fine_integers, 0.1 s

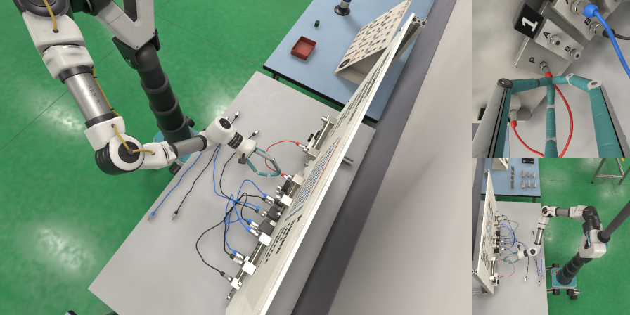R 662 -18 116, 88 14 -46, -45 -9 -89, 0, tips 0 -3 197, 5 4 198, -6 3 198. Base. Camera 709 -396 1038, -22 33 -92, 81 59 2
66221,-1801,11552,-16636,13898,-8666,0,0,-334,19736,452,373,19795,-595,275,19759,0,0,0

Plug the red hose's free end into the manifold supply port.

67585,-1929,11844,-16587,13906,-8712,1795,0,1050,19132,-1515,-824,18807,1486,-852,18772,12,-2,-2
